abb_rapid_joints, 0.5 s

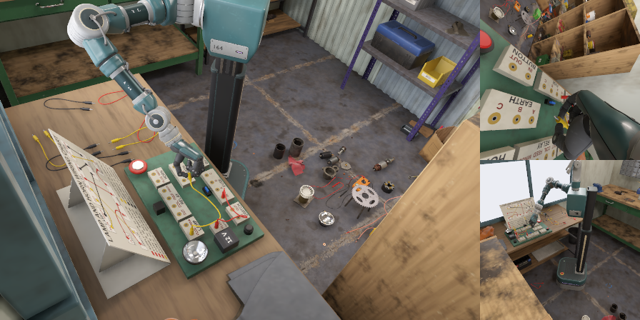R joints 96 36 -132 108 42 -5 -7, 504 1 865, 55 14 -82, -28 96 -2, 0, tips 17 35 107, 20 56 108, 7 45 63, -10 43 56, -22 42 51. Torso joints 720. Base. Camera 1211 182 1791, -67 -3 -74, -19 97 14
MoveAbsJ [96.3,36.1,-132.5,108.3,41.8,-5.1,-7.2], vmax, fine, tool0;
g_MoveTo 0.1;
Set_thumb [17.2,35.2,106.8];
Set_index [19.9,55.8,107.8];
Set_middle [6.5,44.7,62.6];
Set_ring [-10.3,43.4,55.9];
Set_little [-22.3,42.2,50.9];
Set_torso [719.8];
Set_base [0.0,0.0,0.0];

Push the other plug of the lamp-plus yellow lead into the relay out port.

MoveAbsJ [105.2,27.7,-146.7,104.3,14.7,12.3,26.3], vmax, fine, tool0;
g_MoveTo 0.0;
Set_thumb [19.4,41.7,103.8];
Set_index [20.0,49.3,103.7];
Set_middle [6.5,44.8,62.5];
Set_ring [-10.5,42.7,56.3];
Set_little [-22.0,42.3,51.0];
Set_torso [721.4];
